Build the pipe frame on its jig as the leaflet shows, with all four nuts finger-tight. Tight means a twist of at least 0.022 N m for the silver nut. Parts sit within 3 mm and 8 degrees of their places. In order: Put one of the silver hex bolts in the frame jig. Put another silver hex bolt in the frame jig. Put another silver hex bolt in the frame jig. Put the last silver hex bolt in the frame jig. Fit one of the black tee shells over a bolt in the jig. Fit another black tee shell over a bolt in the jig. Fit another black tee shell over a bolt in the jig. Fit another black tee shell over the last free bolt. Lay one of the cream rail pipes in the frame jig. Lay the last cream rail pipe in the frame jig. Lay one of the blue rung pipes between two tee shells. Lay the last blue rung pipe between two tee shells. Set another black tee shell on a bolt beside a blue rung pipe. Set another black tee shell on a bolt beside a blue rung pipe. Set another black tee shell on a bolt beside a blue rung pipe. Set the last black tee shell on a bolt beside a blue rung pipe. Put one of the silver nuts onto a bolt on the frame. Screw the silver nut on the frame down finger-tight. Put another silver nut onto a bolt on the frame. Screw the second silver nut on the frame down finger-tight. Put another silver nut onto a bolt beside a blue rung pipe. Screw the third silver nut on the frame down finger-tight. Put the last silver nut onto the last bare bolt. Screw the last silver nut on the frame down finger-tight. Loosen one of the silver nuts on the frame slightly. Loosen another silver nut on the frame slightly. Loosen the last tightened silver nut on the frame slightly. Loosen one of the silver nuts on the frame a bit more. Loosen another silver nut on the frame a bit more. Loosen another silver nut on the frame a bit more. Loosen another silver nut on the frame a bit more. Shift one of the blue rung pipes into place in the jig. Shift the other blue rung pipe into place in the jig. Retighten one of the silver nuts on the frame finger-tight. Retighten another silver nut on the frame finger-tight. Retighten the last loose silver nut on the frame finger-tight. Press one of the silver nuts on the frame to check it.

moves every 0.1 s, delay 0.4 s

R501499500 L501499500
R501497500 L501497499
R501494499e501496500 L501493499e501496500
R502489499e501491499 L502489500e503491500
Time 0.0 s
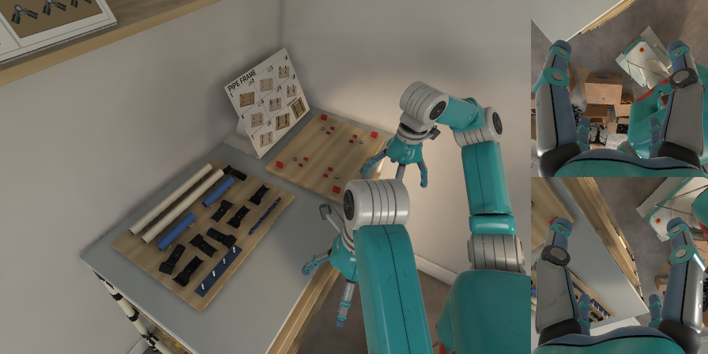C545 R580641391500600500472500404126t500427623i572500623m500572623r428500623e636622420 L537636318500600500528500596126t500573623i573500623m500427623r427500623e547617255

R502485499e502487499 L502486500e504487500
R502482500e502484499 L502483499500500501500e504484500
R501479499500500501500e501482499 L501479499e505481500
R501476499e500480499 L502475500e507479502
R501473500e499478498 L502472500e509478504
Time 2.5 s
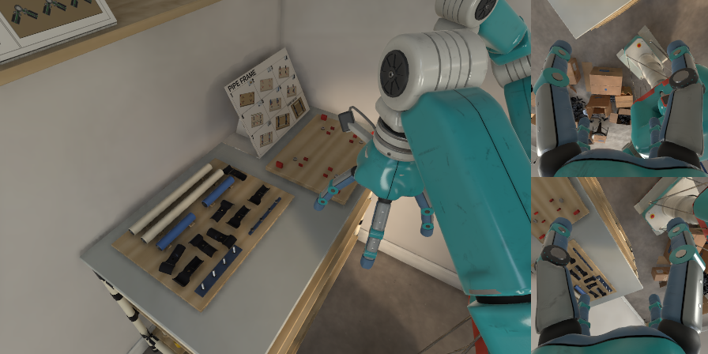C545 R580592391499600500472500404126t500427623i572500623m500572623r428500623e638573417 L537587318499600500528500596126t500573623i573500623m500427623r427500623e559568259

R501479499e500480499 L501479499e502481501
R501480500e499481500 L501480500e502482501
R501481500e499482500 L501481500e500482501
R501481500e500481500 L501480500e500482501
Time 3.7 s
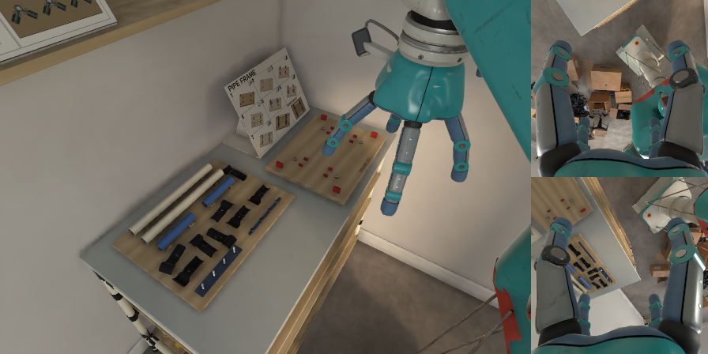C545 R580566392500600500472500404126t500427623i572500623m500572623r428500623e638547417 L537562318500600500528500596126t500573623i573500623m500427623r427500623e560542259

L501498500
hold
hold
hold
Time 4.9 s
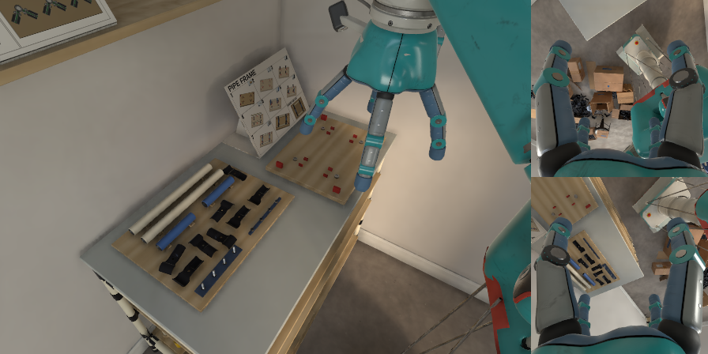C545 R568563397500600500470500405126t500427623i572500623m500572623r428500623e627544421 L524558325500600500530500595126t500573623i573500623m500427623r427500623e545539264

B519497502
hold
hold
hold
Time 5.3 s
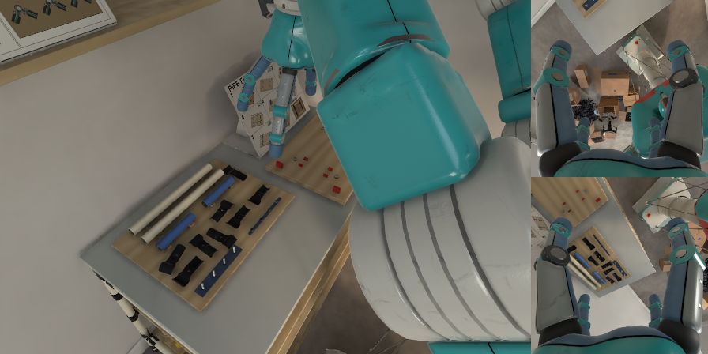C545 R556563405501600500465500406126t500427623i572500623m500572623r428500623e618544425 L508559335501600500535500594126t500573623i573500623m500427623r427500623e529539273

hold
hold
hold
hold
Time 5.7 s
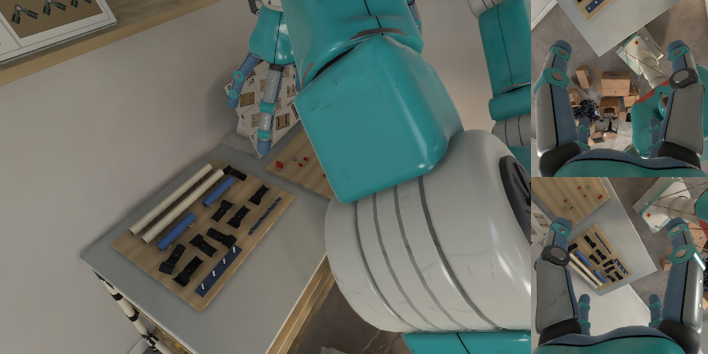C545 R554563405500600500466500406126t500427623i572500623m500572623r428500623e613544427 L506558335500600500535500594126t500573623i573500623m500427623r427500623e525539274

hold
hold
B500500500
B500500502
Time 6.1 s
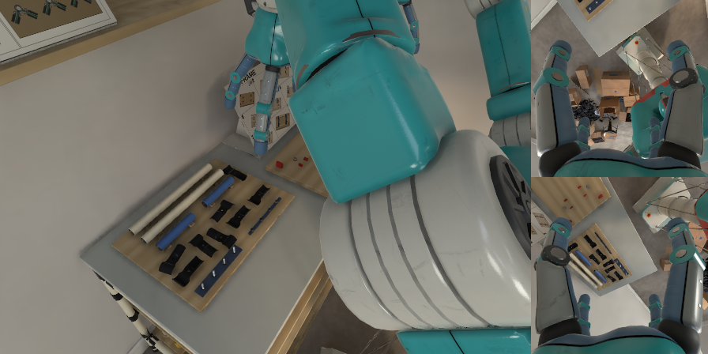C545 R553563405500600500466500406126t500427623i572500623m500572623r428500623e613544427 L506558335500600500534500594126t500573623i573500623m500427623r427500623e525539274

B499500506
B499500512
B499500519
B499501526
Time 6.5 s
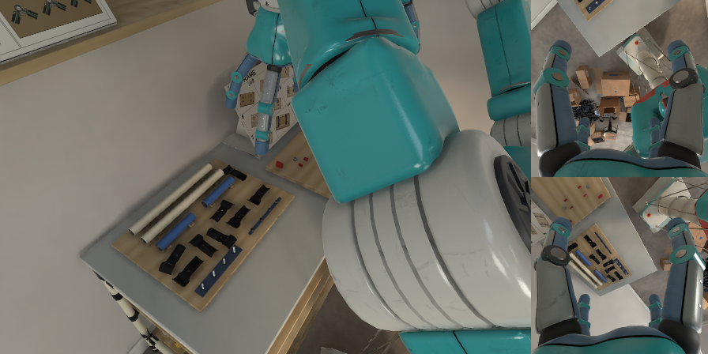C545 R552563405500600500466500406126t500427623i572500623m500572623r428500623e612544427 L505558335500600500534500594126t500573623i573500623m500427623r427500623e525539274

R500499499 B498502531
B498503536
L500499499 B498504542
B498505549
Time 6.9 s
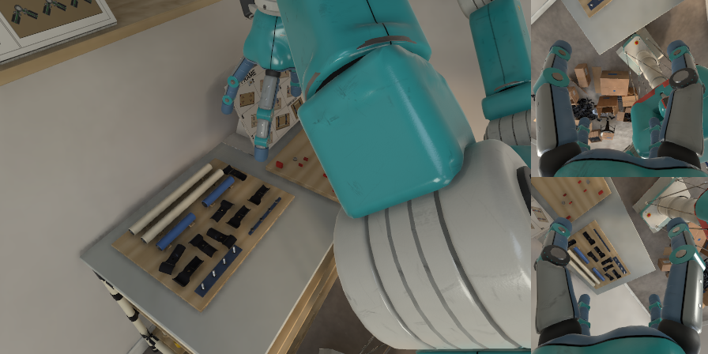C545 R548563403500600500471500404126t500427623i572500623m500572623r428500623e606544428 L504558330500600500529500596126t500573623i573500623m500427623r427500623e526539270

R500499499 B498506554
B498507559
B497509563
R500498500 B497511568
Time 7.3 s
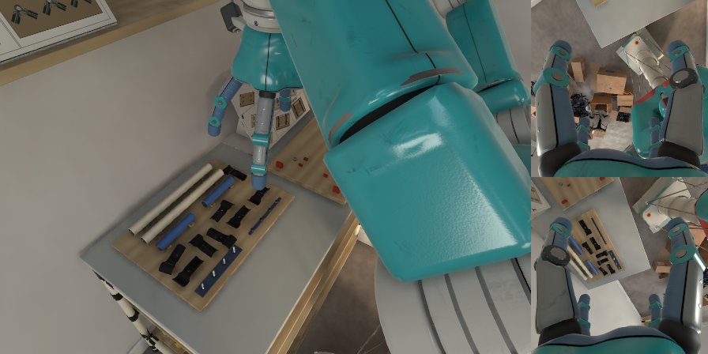C545 R536563396500600500483500401126t500427623i572500623m500572623r428500623e591544428 L502558319500600500517500599126t500573623i573500623m500427623r427500623e531539262

B497513574
R500498499 B498515578
L500499499 B498517584
B498519585
